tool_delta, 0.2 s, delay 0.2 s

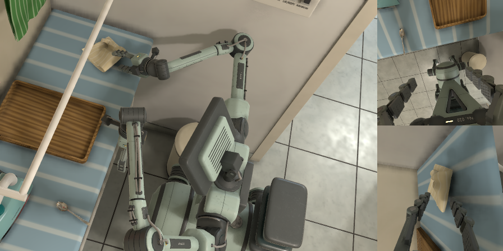R -15 1485 1075, -65 57 50, 42 82 -39, 54. L 38 1312 595, 0 100 0, 23 0 97, 116. Camera 2393, 16 87 47, 98 -18 0

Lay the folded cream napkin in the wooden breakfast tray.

R505501526 L500500500
